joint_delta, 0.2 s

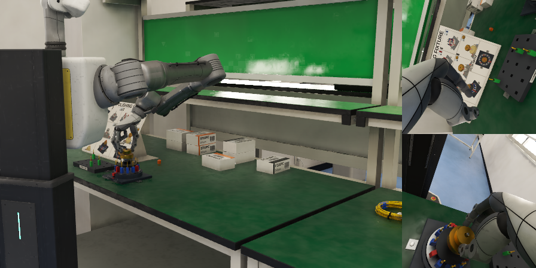R joints 86 48 -102 100 -46 52 93, 451 -41 124, -3 -2 -100, -65 76 0, 31, tips 14 26 134, 25 74 135, 6 72 135, -11 46 60. L joints 64 90 -92 137 10 -39 47, 558 302 180, 44 26 -86, -64 76 -9, 10, tips 15 -32 134, 17 -70 135, 7 -47 80, -11 -44 71. Torso joints 675. Base. Camera -1227 -861 515, 94 28 -18, 28 -96 0

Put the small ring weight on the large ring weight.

R496500498500496497498485t498521494i499490498m500490497r500500500 L500500500501500499500499t500500500i500500500m500500500r500500500 B500500500
